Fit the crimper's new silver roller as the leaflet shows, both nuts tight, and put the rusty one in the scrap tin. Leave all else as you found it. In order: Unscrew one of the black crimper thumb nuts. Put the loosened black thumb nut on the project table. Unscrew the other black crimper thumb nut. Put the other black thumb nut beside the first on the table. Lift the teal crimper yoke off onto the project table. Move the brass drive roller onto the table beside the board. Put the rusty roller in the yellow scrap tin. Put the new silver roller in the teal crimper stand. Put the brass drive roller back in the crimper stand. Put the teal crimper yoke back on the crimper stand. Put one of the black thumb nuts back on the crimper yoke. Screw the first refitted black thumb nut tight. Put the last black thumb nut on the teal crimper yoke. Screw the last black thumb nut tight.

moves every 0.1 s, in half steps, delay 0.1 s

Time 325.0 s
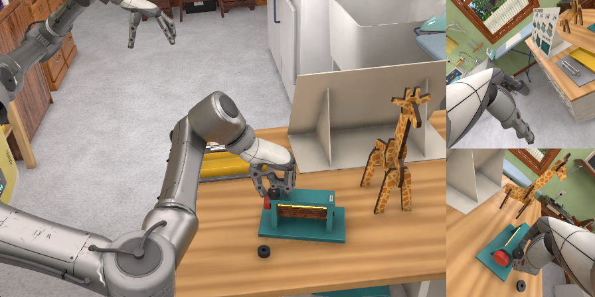C533 R516662450501600501600499498017t515527634i516575636m506547580r489543571e460632368 L437623585500600500402500482104t509510633i525388635m506387635r489387631e345624607

hold
R499500499500496500500
R499500499500492500500t499496500i500504500
R497498497500490500500t499493500i500507500
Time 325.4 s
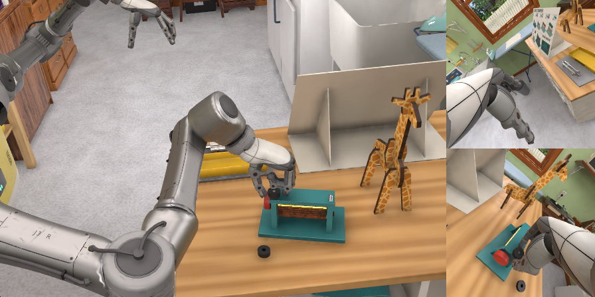C533 R516662450500600500600500501019t515526634i516576636m506547580r489543571e460632367 L437623586500600500402500482104t509510633i525388635m506387635r489387631e345625607

R497498497500492500500t499491500i500509500
R497498497500492500500
R499498499501492499500
R497498497501492499500
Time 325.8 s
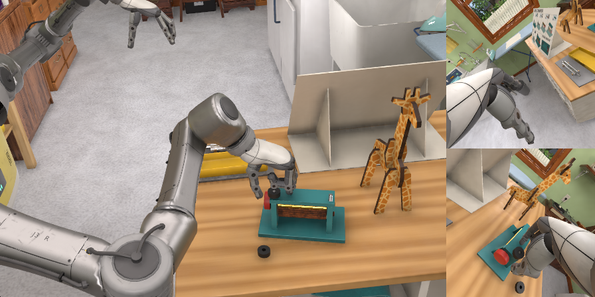C533 R516662450501600500600499507031t513518634i516584636m506547580r489543571e459632366 L437623585500600500402500482104t509510633i525388635m506387635r489387631e345625607

R499500496500492500500
R499500496501492501500
hold
R499498499500498500500
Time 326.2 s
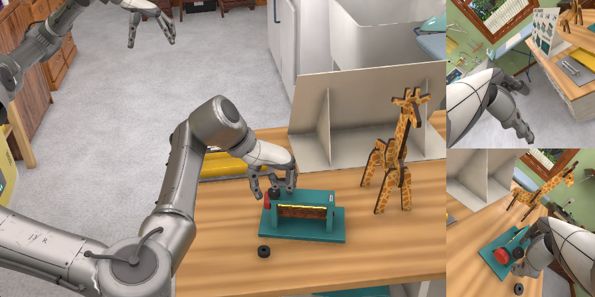C533 R516663450500600501599500512032t513517634i516584636m506547580r489543571e459632364 L437623585500600500402500482104t509510633i525388635m506387635r489387631e345625607

hold
hold
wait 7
R499498496
hold
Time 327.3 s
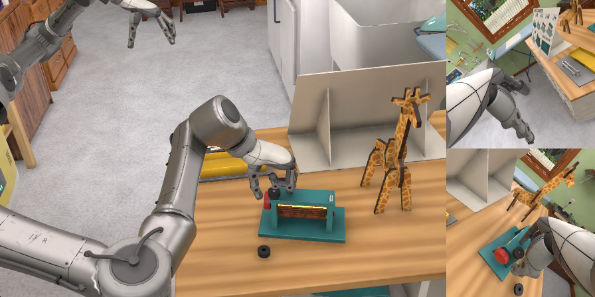C533 R516662450500600501599500513032t513517634i516584636m506547580r489543571e459632365 L437623585500600500402500482104t509510633i525388635m506387635r489387631e345625607

hold
R499498499
R499498499500504500500
R499498499500520500500
R499498499500538500500
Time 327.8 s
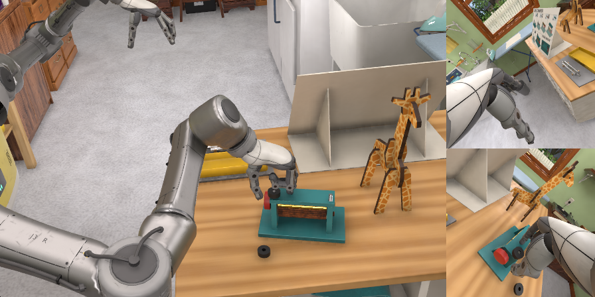C533 R516662450500600501600500507032t513517634i516584636m506547580r489543571e459632366 L437623585500600500402500482104t509510633i525388635m506387635r489387631e345625607

R497498500500548500500
R497498500500550500500
R497498497499550499500
R497498497499548499500
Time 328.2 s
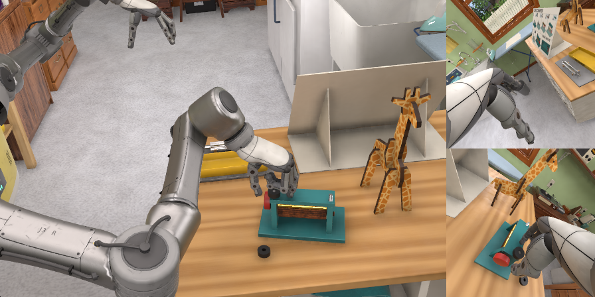C533 R516662450500600501596500472032t513517634i516584636m506547580r489543571e462634375 L437623585500600500402500482104t509510633i525388635m506387635r489387631e345624607

R499498499499548499500
R497498500499550501500
R497498500499548501500
R499498499499530499500
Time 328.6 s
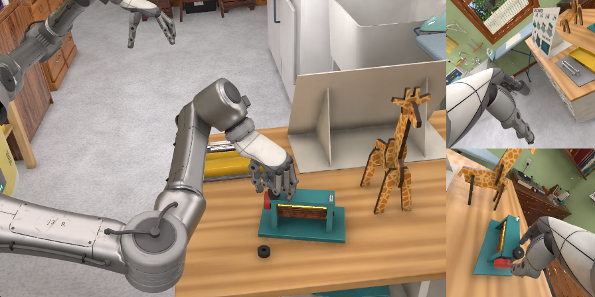C533 R516663451500600501580500441032t513517634i516585636m506547580r489543571e464632385 L437623585500600500402500482104t509510633i525388635m506387635r489387631e345624607

R500496494
hold
hold
R497498497
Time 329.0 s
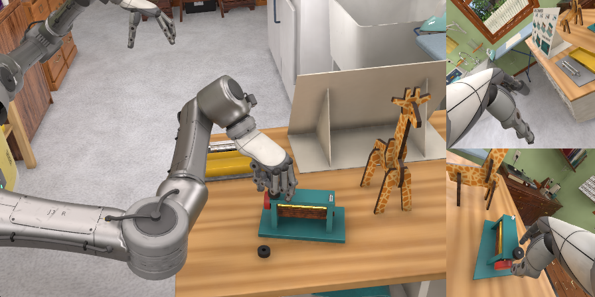C533 R516662450501600500577499437032t513517634i516585636m506547580r489543571e464630385 L437623585500600500402500482104t509510633i525388635m506387635r489387631e345624607

hold
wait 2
Rt501504500i500496500
Rt501506500i500494500
hold
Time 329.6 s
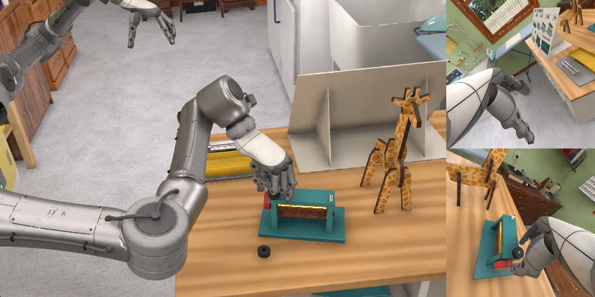C533 R516662450501600500578499437027t514520634i516582636m506547580r489543571e464630385 L437623585500600500402500482104t509510633i525388635m506387635r489387631e345624607

Rt501504500i500494500
Rt501503500i500494500
Rt501503500i500494500
Rt501504500i500494500
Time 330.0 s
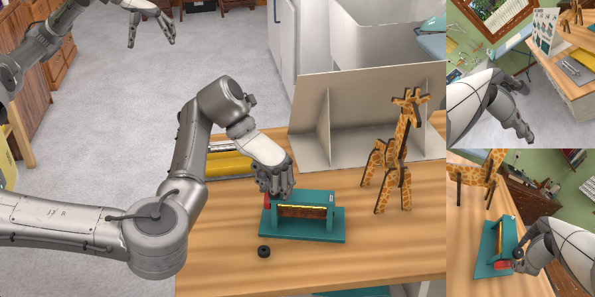C533 R516662450501600500578499437019t514525634i517575636m506547580r489543571e464630385 L437623585500600500402500482104t509510633i525388635m506387635r489387631e345624607

Rt501504500i500494500
Rt501504500i500494500
Rt501504500i500493499
Rt501504500i500498499
Rt500503499i500494498
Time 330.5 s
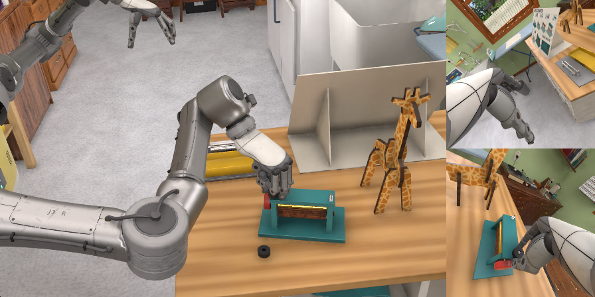C533 R516662450501600500578499437013t515529634i516570636m506547580r489543571e464630385 L437623585500600500402500482104t509510633i525388635m506387635r489387631e345624607

Rt500508498i501489497m500500497r500500498
Rt501513496i502483495r500500497
Rt501513496i503483495m500500496r500500497
Rt501513496m500500497r500500497
Rt501513497m500500497r500500497
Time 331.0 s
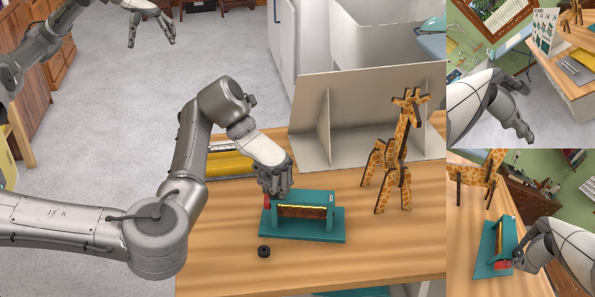C533 R516662450501600500577499437011t515530634i517568636m507547576r489544567e464630385 L437623585500600500402500482104t509510633i525388635m506387635r489387631e345624607

Rt501513497m500500497r500500497
Rt501513497m500500497r500501497
R499498499t501513497m500500497r500501497
Rt501513497m500500497r500501497
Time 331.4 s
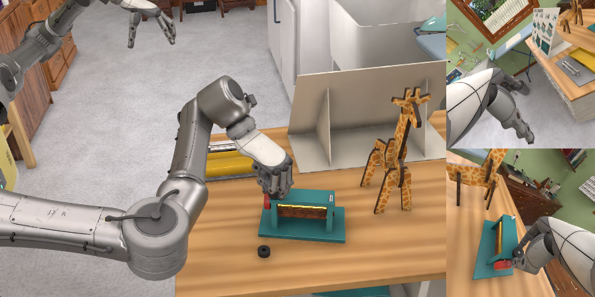C533 R516662450501600500577499437011t515530634i517568636m507547573r489544563e464630385 L437623585500600500402500482104t509510633i525388635m506387635r489387631e345625607

Rt501513497m500500497
Rt501513496m500500497r500501498
Rt501513496m500501497
Rt501513496r500502499
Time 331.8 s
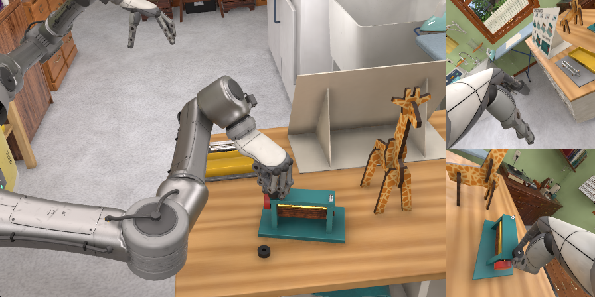C533 R516663450501600500577499437012t515530634i517568636m507548568r489546560e464630385 L437623585500600500402500482104t509510633i525388635m506387635r489387631e345625607

Rt501513497
Rt501513497
R497498497500494500500t501513497
R499498499500468500500t501513497
R499498499501438501500t501513497
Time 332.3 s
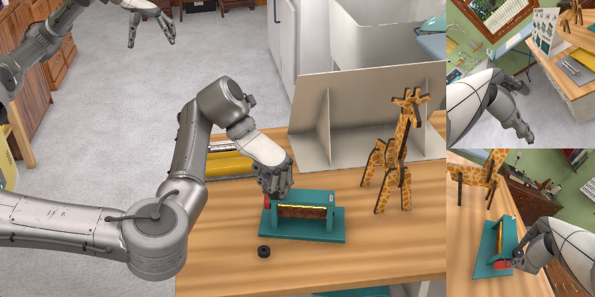C533 R516663450501600500583499444012t515530634i517568636m507548568r489547560e464629382 L437623586500600500402500482104t509510633i525388635m506387635r489387631e345625607

R499498496501422501500t501513497
R499498496501420501500t501513496
R499498496501422499500t501514496
R499498496503422500500t501514496
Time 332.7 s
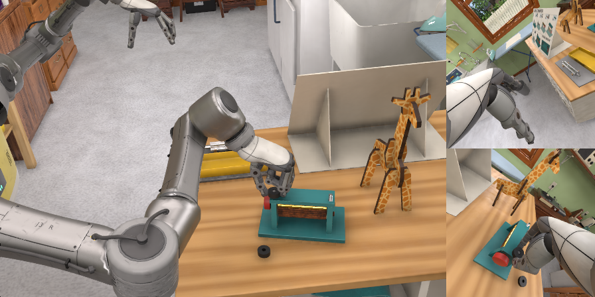C533 R516663450500600499600500498012t515530634i517568635m507548568r489547560e461628367 L437623585500600500402500482104t509510633i525388635m506387635r489387631e345625607

R499498496503422500500t501514497
R499498496503420500500t501513497
R499498496501420501500t501513497
R499498496501424501500t501513496
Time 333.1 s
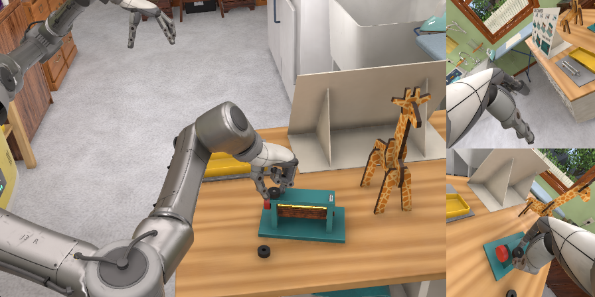C533 R516662450500600499585500553012t515530634i517568636m507548568r489547560e457626357 L437623585500600500402500482104t509510633i525388635m506387635r489387631e345625607

R499496496503430500500t501513496
R499496496504434501500t501513496
R499498496501436501500t501513497
R499496496501436501500t501513497
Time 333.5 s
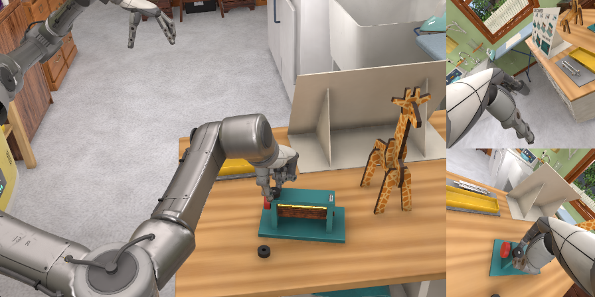C533 R516662451500600500549500587012t515530634i517568636m507548568r489547560e456623355 L437623585500600500402500482104t509510633i525388635m506387635r489387631e345625607

R499496496501436501500t501513497
R500496497501434501500t501513497
R500496497501432501500t501513497
R497496497499432501500t501513497
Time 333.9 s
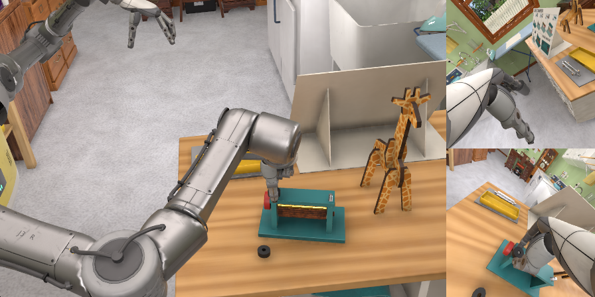C533 R516662451500600501503499600012t515530634i517568636m507548568r489547560e459623361 L437623585500600500402500482104t509510633i525388635m506387635r489387631e345625607

R497498497499432501500t501513496
R500496497499430501500t501513497
R497496497499432501500t501513497
R497496497499434501500t501513497
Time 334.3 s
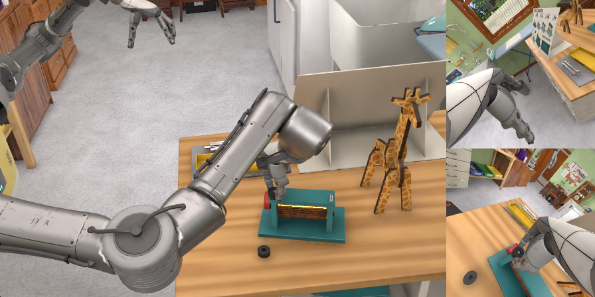C533 R516662451500600501455499589012t515530634i517568636m507548568r489547560e464622375 L437623585500600500402500482104t509510633i525388635m506387635r489387631e345624607

R497496497499436501500t501513496
R497496497499438501500t501513496
R497496497499460501500t501513496
R497496497499484501500t501513497
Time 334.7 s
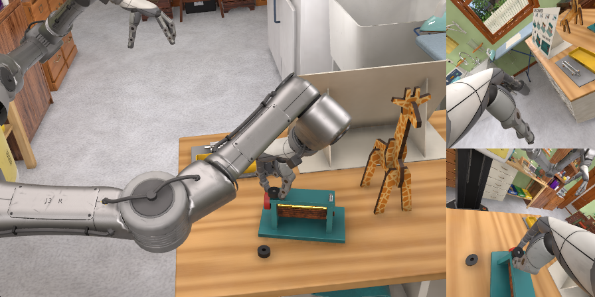C533 R516662451499600501424498565011t515530634i517568636m507548568r489547560e466619390 L437623586500600500402500482104t509510633i525388635m506387635r489387631e345624607

R497496497t501513497
Rt501513497
R497498497500500500500t501513497
Rt501513497
R497496497t501513496
